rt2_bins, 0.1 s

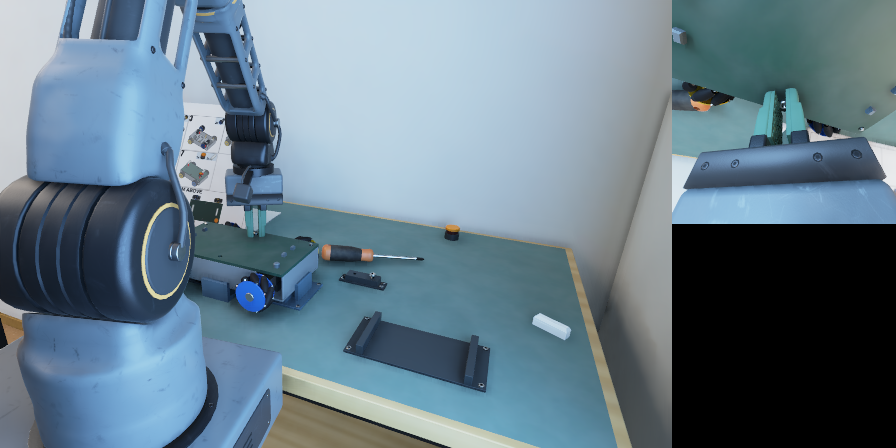R 460 59 82, 0 0 -100, -45 90 0, 9. Base. Camera -190 -256 362, 91 23 -35, 26 -97 3

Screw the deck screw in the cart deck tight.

0 128 128 128 128 128 128 191 128 128 128
